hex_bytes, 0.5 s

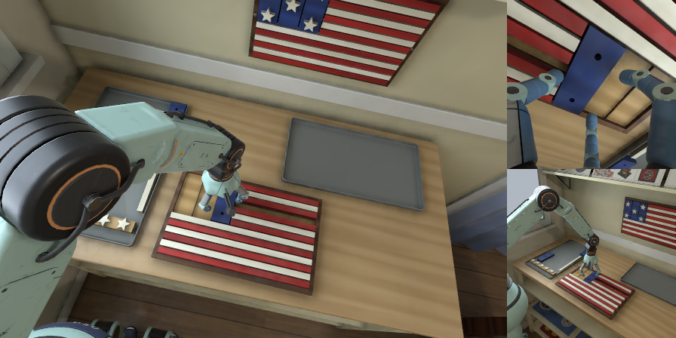R -12 758 310, 0 100 0, -98 0 21, 81, tips 0 -49 146, 41 24 146, -42 24 146. Base. Camera 1647, 9 88 46, 99 -10 0

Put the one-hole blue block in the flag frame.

83AC1F71B8008008006EC800800800800800800800800800800800800
